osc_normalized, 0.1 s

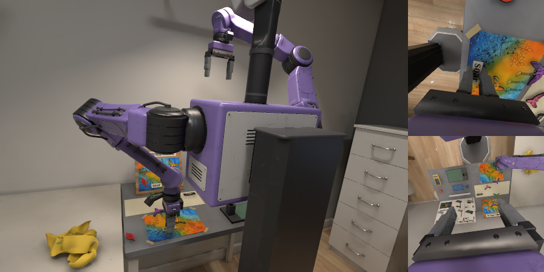R 355 -48 643, 0 0 -100, 0 100 0, 94. L 274 157 36, 0 0 -100, 100 -7 0, 19. Base. Camera -390 379 560, 87 -45 -21, -44 -89 8

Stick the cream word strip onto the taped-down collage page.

[0.000, 0.000, 0.000, 0.000, 0.000, 0.000, -1.00, -0.001, 0.006, -0.038, 0.000, 0.000, 0.000, 0.78, 0.000, 0.000, 0.000]
